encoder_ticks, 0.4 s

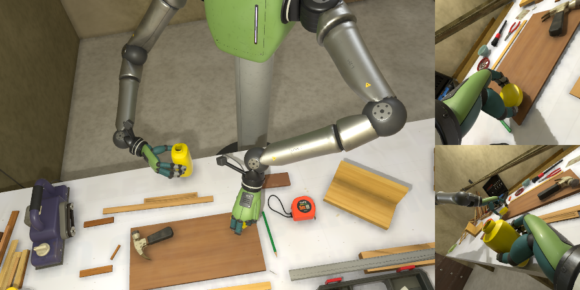R joints 31 31 -54 68 135 -62 -24, 455 -45 78, -62 76 -21, 78 63 0, 65, tips 15 9 125, 20 91 128, 4 87 126, -13 87 122, -28 90 109. L joints 73 50 -109 104 27 -58 93, 539 237 50, 0 0 -100, -99 -17 0, 50, tips 16 -13 124, 23 -79 125, 7 -77 125, -10 -43 56, -22 -41 51. Camera 879 439 1019, -46 -35 -82, -51 86 -7
2401,2406,1435,2825,3585,1344,1778,65,15,9,125,20,91,128,4,87,126,-13,87,122,-28,90,109,2875,2612,813,3231,2355,1392,3106,50,16,-13,124,23,-79,125,7,-77,125,-10,-43,56,-22,-41,51

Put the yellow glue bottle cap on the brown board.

2401,2405,1435,2824,3585,1344,1778,50,16,53,114,20,82,128,4,70,122,-13,82,122,-28,90,109,2869,2610,813,3225,2350,1396,3109,35,16,-32,122,22,-70,124,7,-69,123,-10,-43,56,-21,-41,51
